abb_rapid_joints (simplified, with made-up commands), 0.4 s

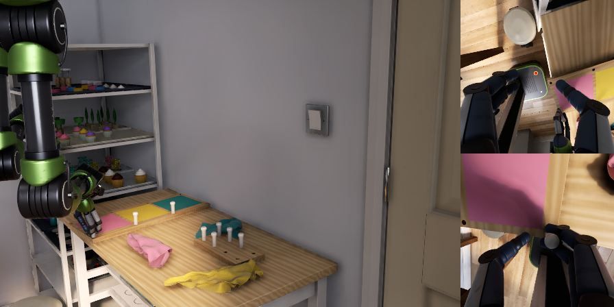R joints -55 -12 100 35 -50 111, 278 138 821, 21 19 -96, 27 -95 -13, 18, tips 0 -20 145, 12 21 147, -12 10 144. L joints 65 -22 134 -139 104 -72, 239 402 961, 0 0 -100, 94 -35 0, 60, tips 0 39 145, 12 -38 146, -12 -37 146. Torso joints 710. Base. Camera -204 -1303 1383, 59 78 -21, 80 -60 -3
T_ROB_R: MoveAbsJ [-55.4,-11.8,99.5,35.2,-49.9,111.4], v10, fine, tool0;
T_ROB_R: g_MoveTo 18.2;
T_ROB_R: Set_thumb [0.0,-19.8,145.3];
T_ROB_R: Set_index [11.5,20.6,146.7];
T_ROB_R: Set_middle [-11.5,10.4,143.5];
T_ROB_L: MoveAbsJ [65.2,-22.2,134.4,-138.7,104.1,-72.4], v10, fine, tool0;
T_ROB_L: g_MoveTo 59.5;
T_ROB_L: Set_thumb [0.0,39.1,145.1];
T_ROB_L: Set_index [11.5,-37.6,146.5];
T_ROB_L: Set_middle [-11.5,-37.5,146.2];
Set_torso [709.9];
Set_base [0.0,0.0,0.0];

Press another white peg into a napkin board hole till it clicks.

T_ROB_R: MoveAbsJ [-54.8,-11.8,97.4,36.4,-49.0,109.2], v30, fine, tool0;
T_ROB_R: g_MoveTo 47.5;
T_ROB_R: Set_thumb [0.0,-22.5,145.2];
T_ROB_R: Set_index [11.5,18.8,145.9];
T_ROB_R: Set_middle [-11.5,65.4,145.5];
T_ROB_L: MoveAbsJ [64.8,-22.1,134.5,-138.8,104.0,-72.0], v10, fine, tool0;
T_ROB_L: g_MoveTo 59.9;
T_ROB_L: Set_thumb [0.0,39.4,145.1];
T_ROB_L: Set_index [11.5,-38.0,146.5];
T_ROB_L: Set_middle [-11.5,-37.1,146.2];
Set_torso [709.1];
Set_base [0.1,0.0,0.0];
